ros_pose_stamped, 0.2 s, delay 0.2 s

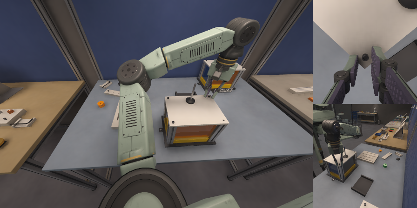R 541 -376 186, 0 0 -100, 82 57 0, 19. Base. Camera 235 -22 501, 69 -19 -70, -27 -96 0
pose: {position: {x: 0.5412, y: -0.3761, z: 0.1861}, orientation: {x: 0.465, y: 0.885, z: -0.001, w: 0.003}}
gripper: {position: 0.0190}
base: {forward: 0.0000, left: 0.0000, turn_left: 0.000}

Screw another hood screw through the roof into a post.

pose: {position: {x: 0.5416, y: -0.3763, z: 0.1851}, orientation: {x: 0.465, y: 0.885, z: -0.001, w: 0.002}}
gripper: {position: 0.0000}
base: {forward: -0.0001, left: 0.0000, turn_left: 0.000}
